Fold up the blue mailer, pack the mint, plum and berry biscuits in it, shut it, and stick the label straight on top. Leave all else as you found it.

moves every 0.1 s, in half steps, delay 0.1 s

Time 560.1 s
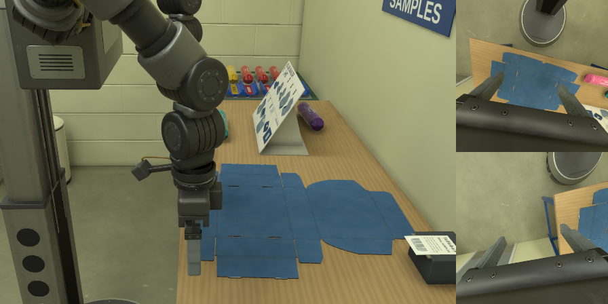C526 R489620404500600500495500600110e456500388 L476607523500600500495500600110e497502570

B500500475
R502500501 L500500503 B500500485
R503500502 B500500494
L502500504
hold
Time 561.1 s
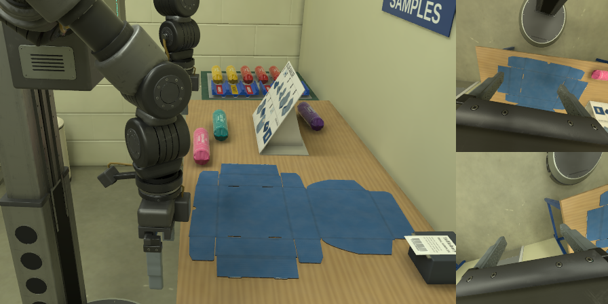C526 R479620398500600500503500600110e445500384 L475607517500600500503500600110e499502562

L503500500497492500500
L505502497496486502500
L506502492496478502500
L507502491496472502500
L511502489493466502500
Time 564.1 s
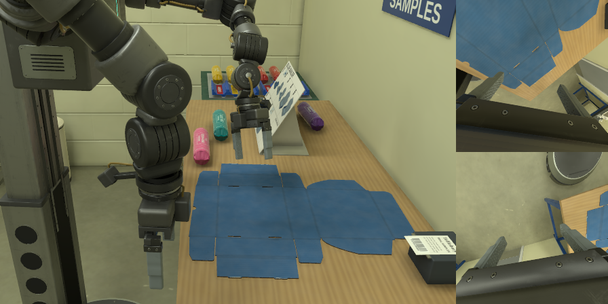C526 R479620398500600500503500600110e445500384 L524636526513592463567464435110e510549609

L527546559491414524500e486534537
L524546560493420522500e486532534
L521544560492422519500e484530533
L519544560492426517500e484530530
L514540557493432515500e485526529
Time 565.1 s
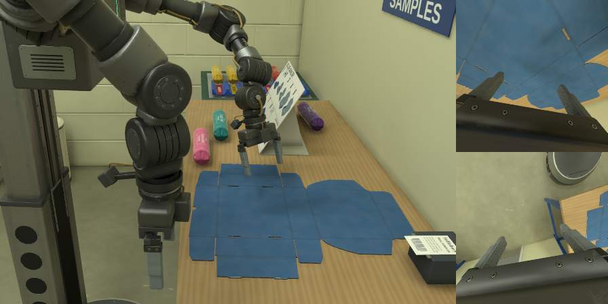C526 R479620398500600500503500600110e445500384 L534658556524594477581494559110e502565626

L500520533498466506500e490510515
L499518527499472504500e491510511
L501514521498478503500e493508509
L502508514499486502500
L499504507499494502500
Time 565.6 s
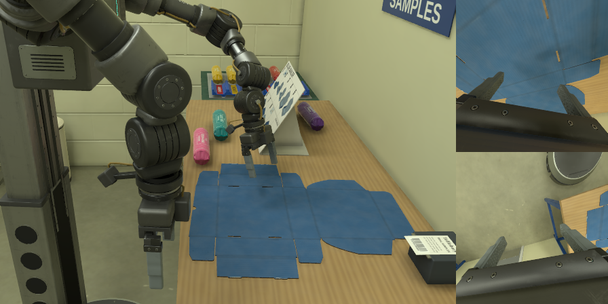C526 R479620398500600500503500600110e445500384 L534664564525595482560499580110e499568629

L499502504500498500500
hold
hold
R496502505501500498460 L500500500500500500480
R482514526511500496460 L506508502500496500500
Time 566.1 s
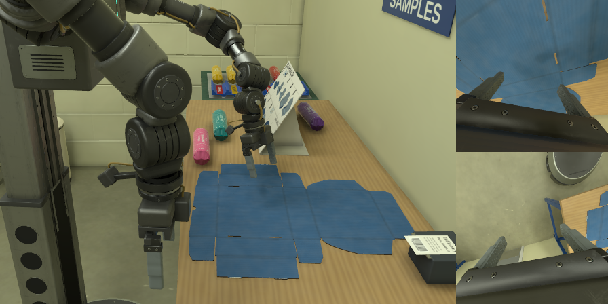C526 R479620398500600500503500600110e445500384 L535664565526595482557500582110e499568630

R465526554523500490460 L509520505499494502500
R452536574531498486500 L500552500499500502500
R448540586534498483460e425562466 L489578494500504500500
R448542592534500483460 L488580493501504498500
R450542596532500485460 L497562498
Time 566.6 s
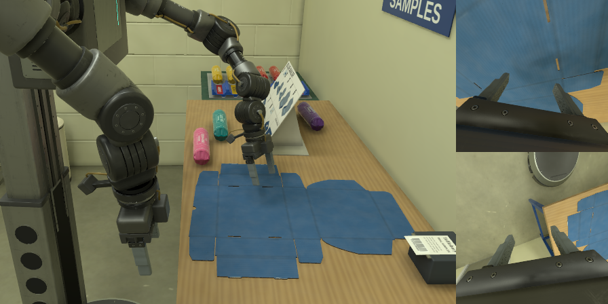C526 R470627412509598520501480598070e430511377 L535674565525595482557501582090e497575627

R456542598530498485460 L502534501
R457540596527498485460
R457540596524500486467
R459540597521500489500 L497500500
R465540600519500489500
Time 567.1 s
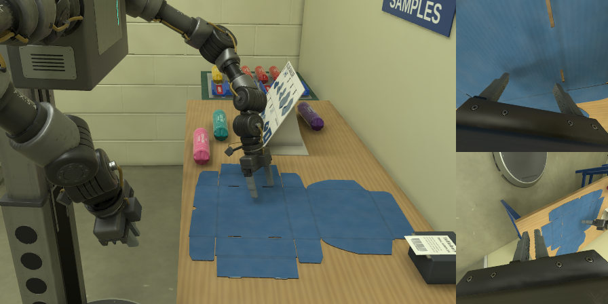C526 R458638437521587544496456590004e418530373 L535683565525595482557500582090e495580624

R472540597514500488500
R476540601510500490500
R481538602505500494500
R488538603499500494500
R494538602494500498500
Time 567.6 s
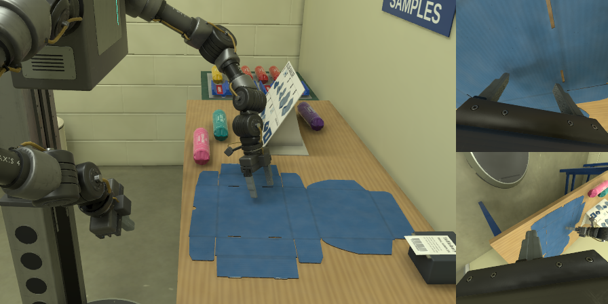C526 R451649464529579554491446584000e405562378 L534683565525595482557500582090e495580624

R503536599487502500500
R512536598482502501500
R517536598478502503500
R520536600476502504500
R523534597475502503500
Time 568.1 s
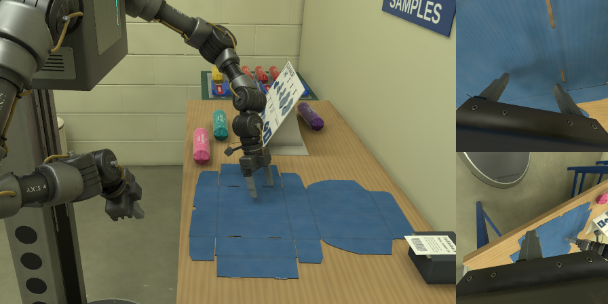C526 R452659490530585544492457590000e401598400 L534683565525595482557500582090e495580624

R523532594475502503500
R517530579480502502500e555558589
R512526563484502500500e598524544 Le505494497
R508526547486500502500e618510532
R509534543488500499500e627500536
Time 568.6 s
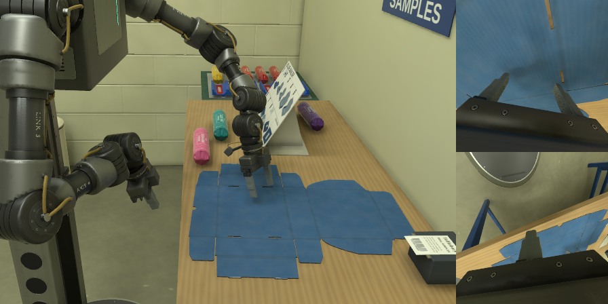C526 R457667514528592526494474597000e416618426 L534683565525595482557500582090e495579624

R512550540492500494500e636488538
R505564532496500492500e617484539
R505562519499500492500e575488531
R498554506e525498517
R497532498e505500504
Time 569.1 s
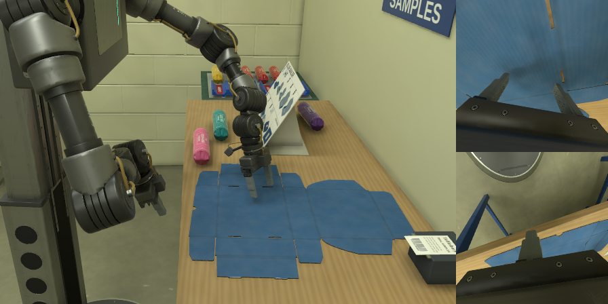C526 R460680523533592520493481598000e447615436 L534683565525595482557500582090e496579623

Re498500499
hold
hold
hold
hold
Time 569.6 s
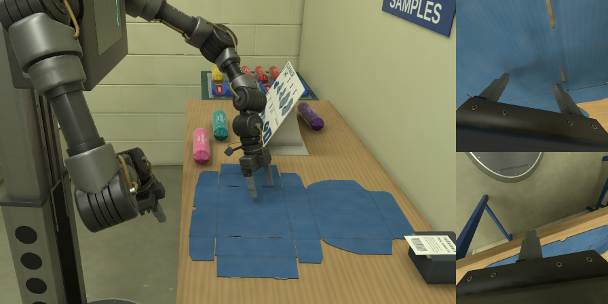C526 R460684522533592520493481598000e448615436 L534683565525595482557500582090e496579623

Re512496501
R499500502e532488505
Re548480510
Re550478511
R500500500500500500500e549478513
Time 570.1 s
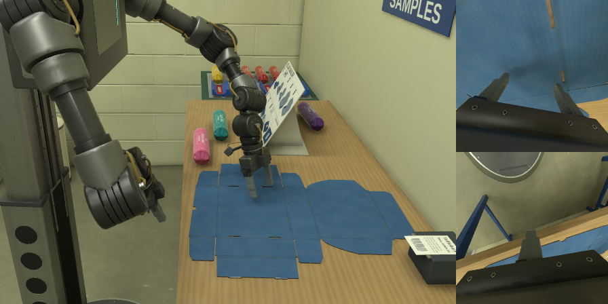C526 R460684523533592521493481598000e454613438 L534683565525595482557500582090e496579623

R498500499e544480515
Re539482515
hold
hold
hold
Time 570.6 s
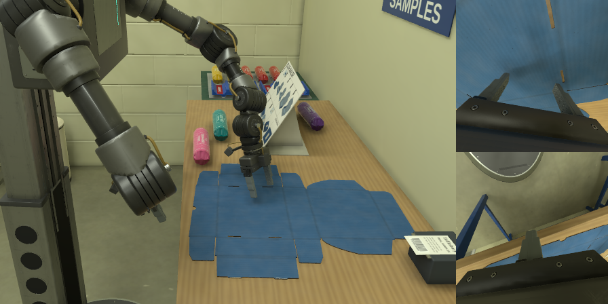C526 R460684523534592521493480598000e465608442 L534683565525595482557500582090e496579623

hold
L494508498
L491516498
L491518498500502500500
L497514500
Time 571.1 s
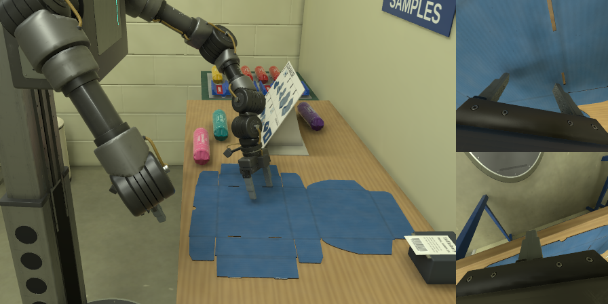C526 R460684523533592521493481598000e464608441 L533684565525595482557500582090e495580623

L499512502
L498510499
L492506491
L483506479
L475506467
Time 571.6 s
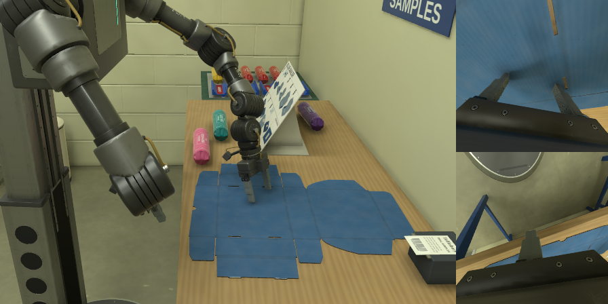C526 R460684523533592521493481598000e464608441 L533687564525595482558500582089e494582622

L470506461
L465506457
L463506456
L465506460e500510474
L472506465
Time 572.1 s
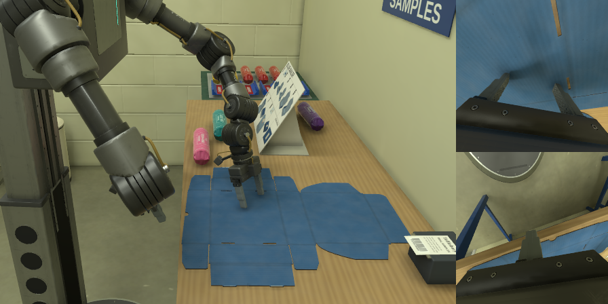C526 R460684523533592521493481598000e464608441 L525687555526595482557500582089e494585618

L475506470
L480506477
L487508487
L497510500
hold
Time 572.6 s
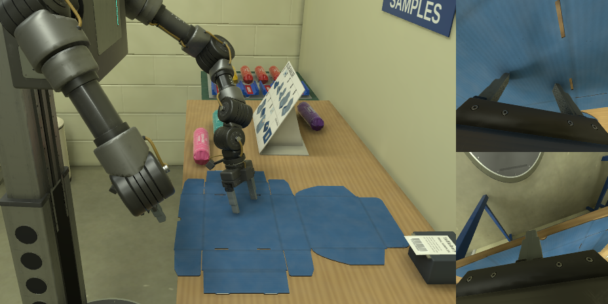C526 R460684523533592521493481598000e464608441 L520687549526595482558500582090e494586614

hold
hold
R508500496500496500500 L495512503
R513502493500494500500 L492512504
R515510494 L488512503
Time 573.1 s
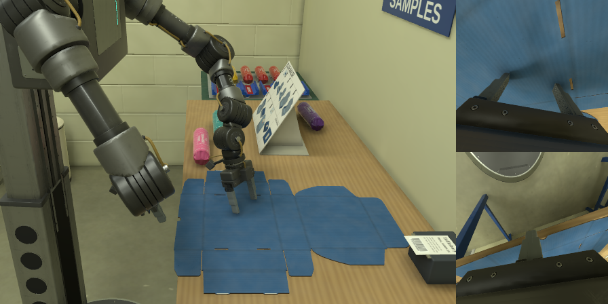C526 R461684522533592521491481598000e464608441 L520687549526595482558500582090e493586614

R514518498500498500500 L485514503
R516526502
R519530502 L489516504
R517532501
R513530500e507500511
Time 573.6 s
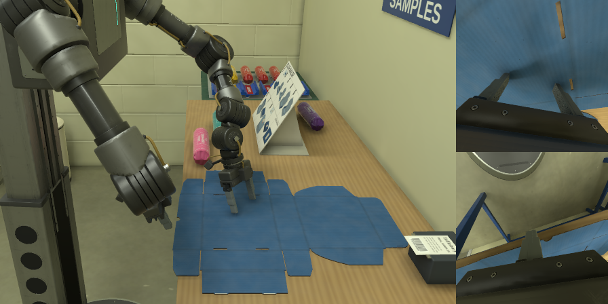C526 R465690522533592522490481598000e465608441 L519687549526595481558500582090e493587615

R511516499
R512496501
R508478499
R506464499
R508452499
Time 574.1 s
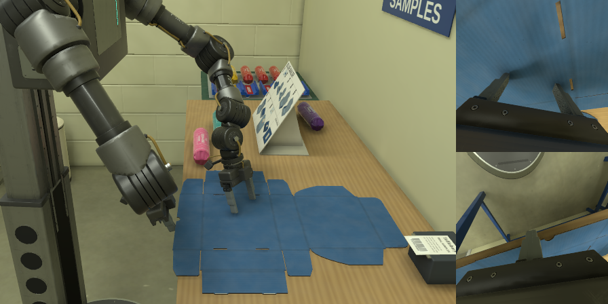C526 R467690522533592522490481598000e466607442 L519687549526595481558500582090e493587615

R519446502e492498481
R536446503501500496500
R553448504499502492500
R567462502498502486500
R572476498500502484500 L493518502
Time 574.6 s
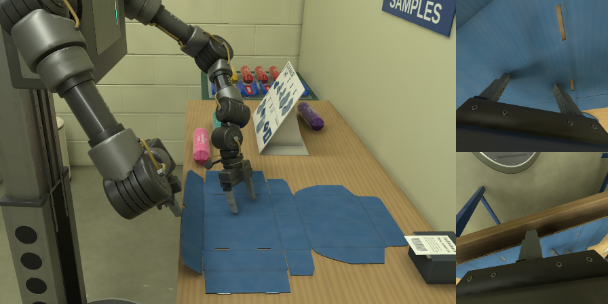C526 R473677522535591521489481598000e463607437 L519687549526595482557500582089e493587615

R572484498498502483500e552464508
R566488501498502483500
R564496502500502484500
R562506503500502484500
R557516502500502484500 L494516501
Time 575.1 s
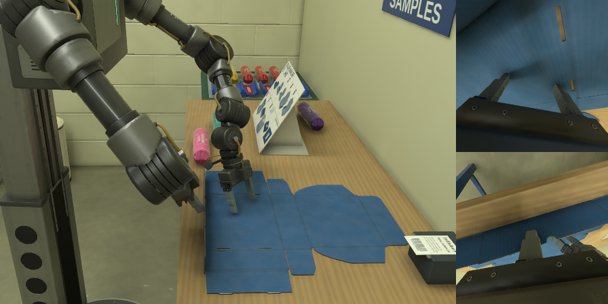C526 R489674522548586520488484598000e473600439 L519687549526595482557500582090e493587615

R550522501500500487500
R537522501499500492500
R526518500e514494518
R516512500e509496512
Re503498505
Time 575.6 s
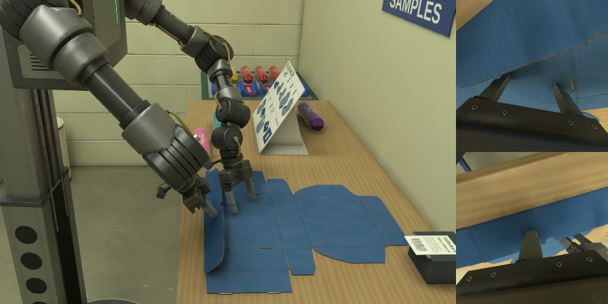C526 R498679522554582519487485598000e481595445 L519687549526595482557500582090e493587615

R506502499
R500498497
R480488490501500506500
R457480477501500511500
R441486456500500516500
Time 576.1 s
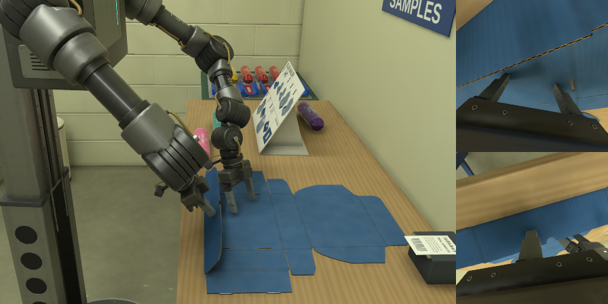C526 R494677521552583520487485598000e480595444 L519687549526595482557500582090e493587615

R436496439501498518500
R443514430499500517500e471494434
R451528423498502516500e479486443
R464534416493504509500
R474532411488506503500
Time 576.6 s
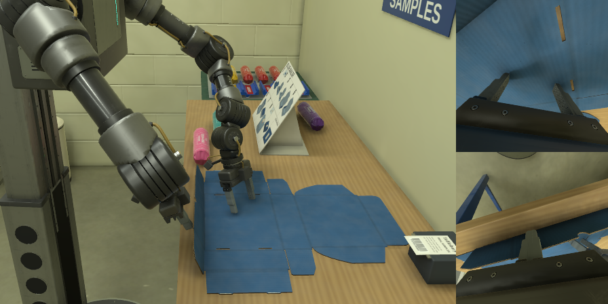C526 R480679504540590519490484598000e473595427 L519687549526595482557500582090e493587615

R489528405481508495500e492486471
R504522404479510491500
R515520413483508492500e493486474
R521516428491504495500e473492461
R544500453e466492456
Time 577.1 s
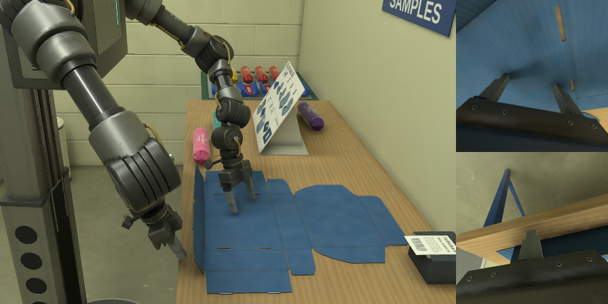C526 R479685480545589503496499600000e470591419 L519687549526595482557500582090e493587615

R569482478
R580474502499500504500
R578472521498500509500
R569474542499500514500e532510543
R563476559499502517500e550514570
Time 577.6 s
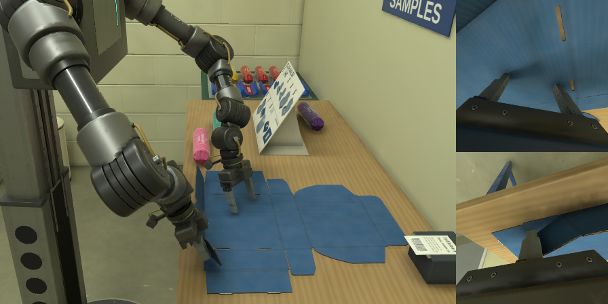C526 R496680479542591502496500600000e466589413 L519687549526595482557500582090e493587615

R544482573499502517500e552518586
R527490582499500514500e548518594
R508496583499500514500
R495502578499500514500
R481508569499500512500
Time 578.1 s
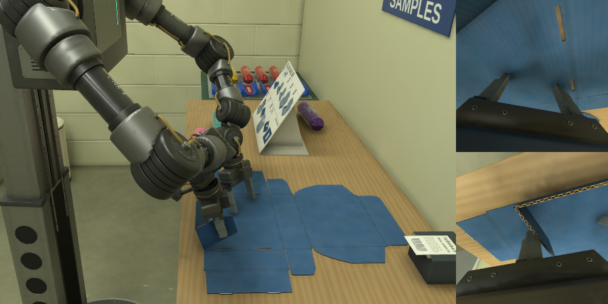C526 R504677498529596501497500600000e477593433 L519687549526595482557500582090e493587615

R473510560499500507500
R472510542
R483508522
R509498482
R536490444500500497500e505474448
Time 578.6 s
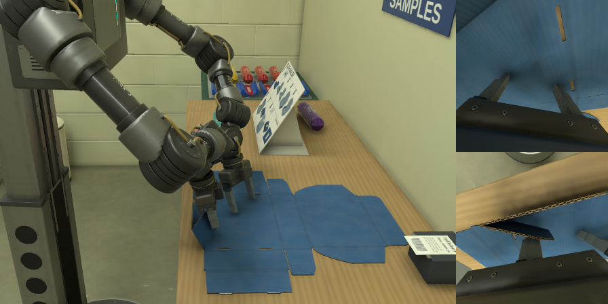C526 R498679509525597501497500600000e479598446 L519687549526595482557500582090e493587615

R538490426502500491500e497470426
R528494425501500488500
R538500433500500497500
R561502441499500507500
R577502444500500513500
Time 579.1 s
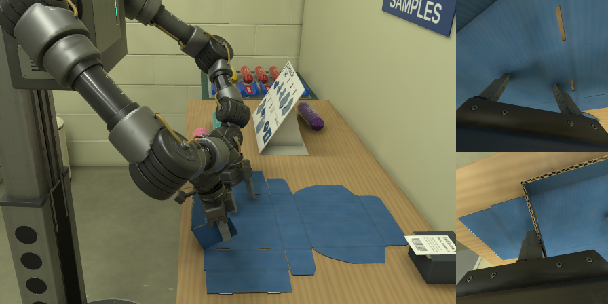C526 R508677490529596501497500600000e477592431 L519687549526595482557500582090e493587615

R580504446500500513500
R580506446500500513500e528468504
R581506449500500510500e529470512
R583506453e528476519
R583510456500500503500
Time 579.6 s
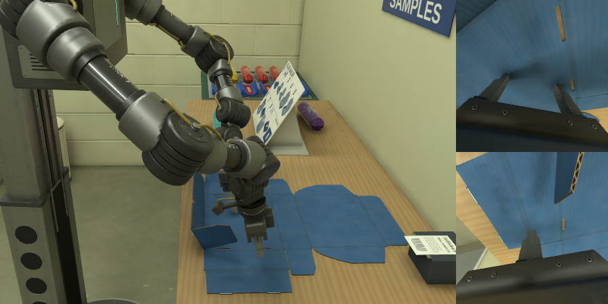C526 R529678476518598501497500600000e483584430 L519687549526595482557500582090e493587615

R583516459
R580522463
R559530473
R539532483
R519524492
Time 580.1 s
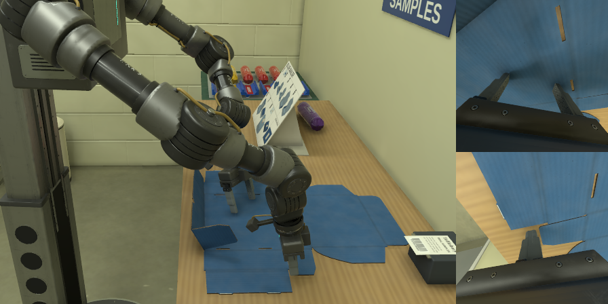C526 R548684467517598501497499600000e490582441 L519687549526595482557500582090e493587615

R507510498
hold
hold
hold
hold
R501502498
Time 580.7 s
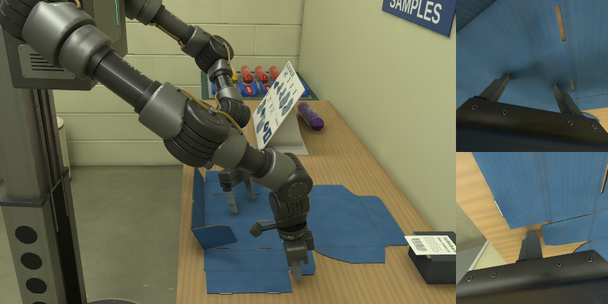C526 R550686467518598501497499600000e490583446 L519687549526595482557500582090e493587615

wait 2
R503502500
hold
R504504501
R516508505499498502500
R529512508499494502500
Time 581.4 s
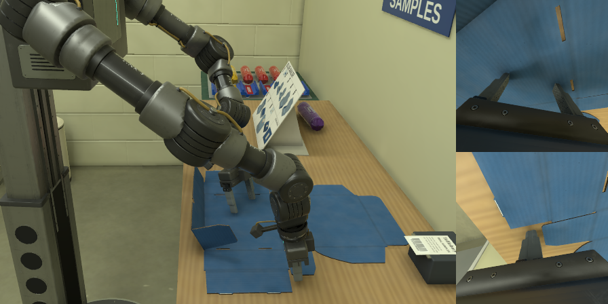C526 R550687466518598501497500600000e491583446 L519687549526595482557500582090e493587615

R525508507
R511506506
R501504511
R498502522
R500492520
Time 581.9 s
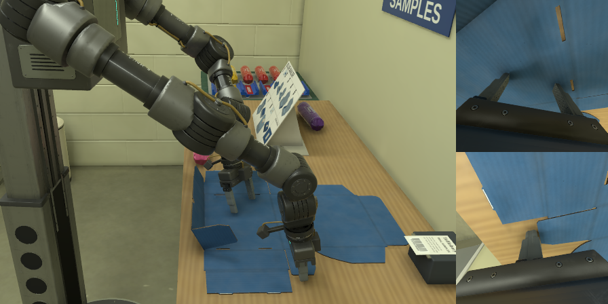C526 R554688469517599501494500600000e493583459 L519687549526595482557500582090e493587615

R501480511
R500462516
R500448523
R500442533
R498440544
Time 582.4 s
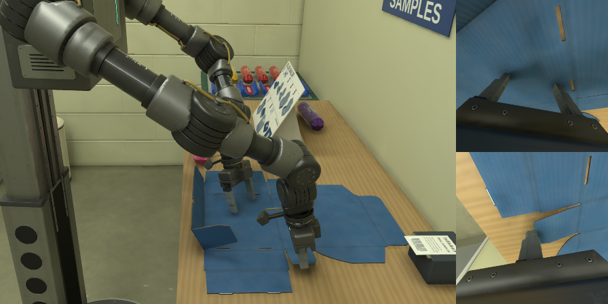C526 R553679472517598500495501600000e494580451 L519687549526595482557500582090e493587615

R498448557e511476493
R498460567e510482510
R496476576510498500500e509492517
R497492584514500501500
R498500580516500502500
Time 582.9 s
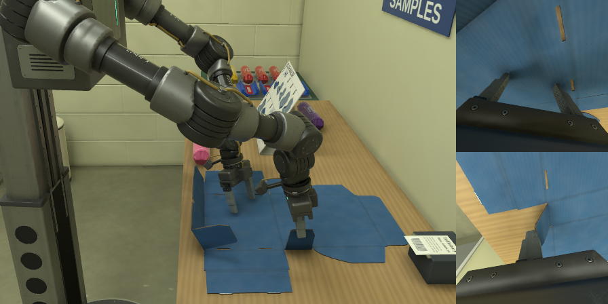C526 R553668486517598503494498600000e496575450 L519687549526595482557500582090e493587615

R496506583517500501500
R495518580517500501500
R497530574517500501500
R497540572517500501500
R498546567516500500500
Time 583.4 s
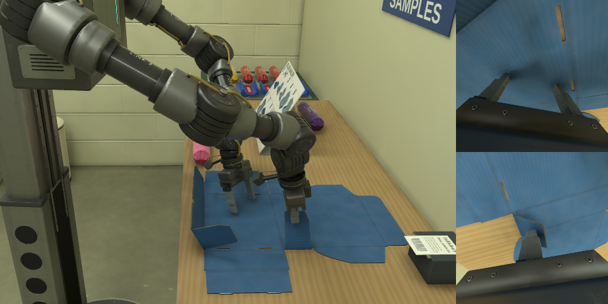C526 R551672507516597518494483598000e496579460 L519687549526595482557500582090e493587615

R498552554514500501500
R499552540512500501500
R500542523507500501500
R502528514504500498500
R501516506
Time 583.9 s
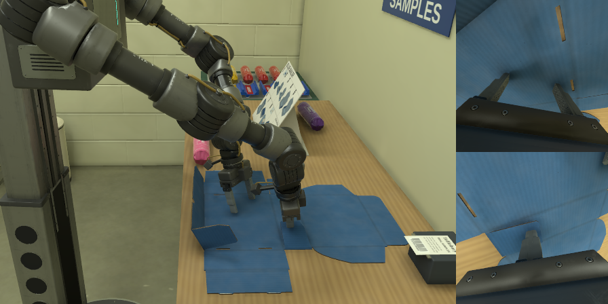C526 R551683518516595528495473596000e492584478 L519687549526595482557500582090e493587615

R502506501
hold
hold
R499486492496500502500
R500462480493500502540
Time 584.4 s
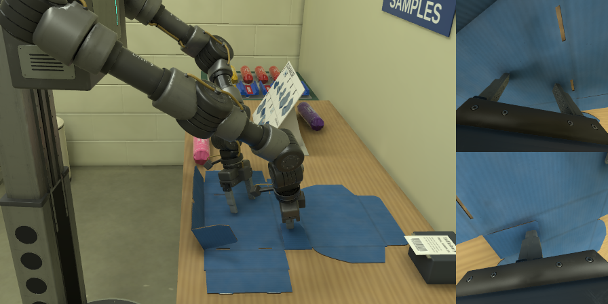C526 R551684519516595528494473596000e492584481 L519687549526595482557500582090e493587615

R505444458490500500540
R500446449487500497540
R467468461487500494540
R432492480487500490540e476520410
R416506474485502483540
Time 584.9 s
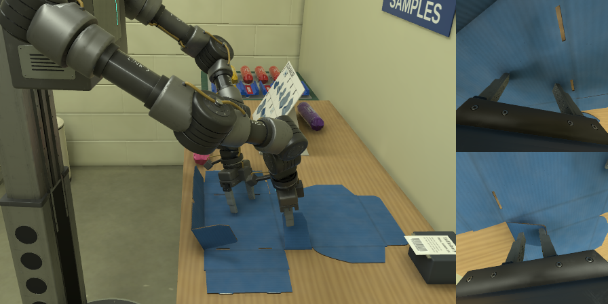C526 R546673510519597517494483598036e493583459 L519687549526595482557500582090e493587615

R418508458485502480540
R437512435486502479540
R453516420486502479528
R446518432488502483500e459512429
R431518461494500488500e462512448
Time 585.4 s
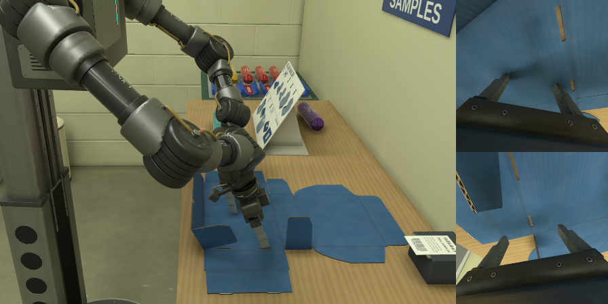C526 R528675495537593504494498600100e483589436 L519687549526595482557500582090e493587615

R430516488
R443516504498500499500
R473520509
R499528504
R522528502
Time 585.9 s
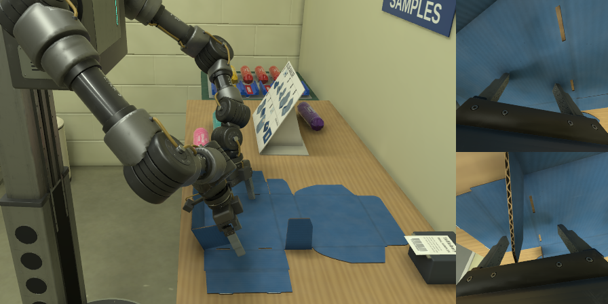C526 R515680493541591502494500600100e475593429 L519687549526595482557500582090e493587615

R534528502
R536526503
R532526502e512498520
R520522503
R512518501
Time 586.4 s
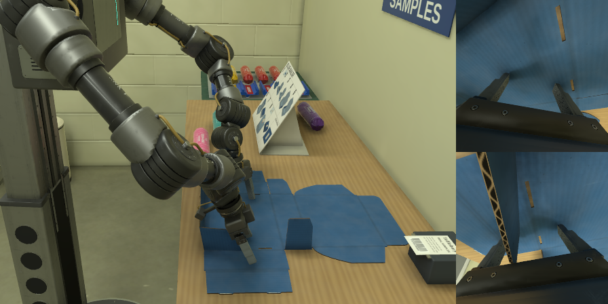C526 R523686494540592502494500600100e477594434 L519687549526595482557500582090e493587615

R503516500
R500516500
R500518500
hold
hold
L493488505502500504460
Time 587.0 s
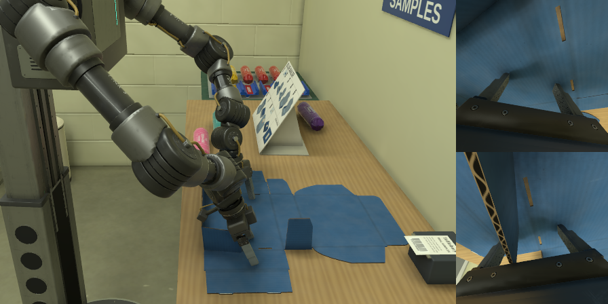C526 R523687494540592503494500600100e478594435 L519687549526595482557500582090e493587615

L493456509503500502460e514474518
L498420519506494499460e523454526
L490408535511490499460e525450527
L478414551514484498460e520458520
L465424564518478496460e516466512
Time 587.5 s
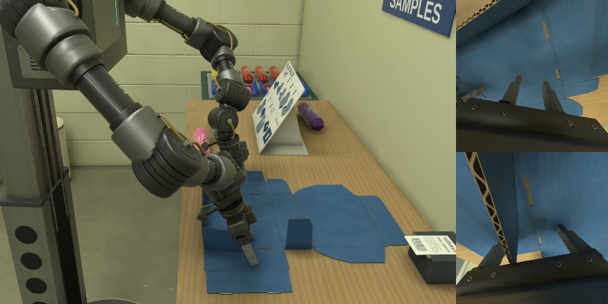C526 R523687494540592503494500600100e478594435 L515671554527596488553496585034e496579620

L449444572516480500473e507476513
L437464573510482503500e506474518
L426484571505486507500e511462521
L417494567501488508500e506468525
L410504559500490510500e492494527
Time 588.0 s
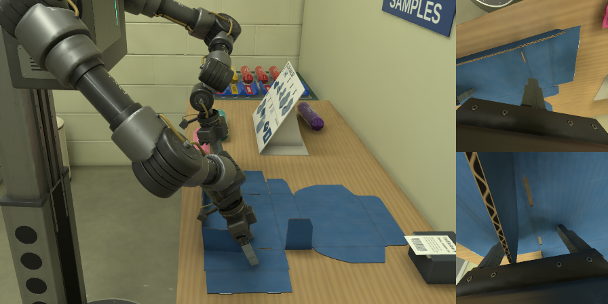C526 R523687494540592503494500600100e478594435 L498660573527596501540489591000e499571626

L407514547500492510500e475528529
L418538530
L436564510501500506500
L466578501
L496576502
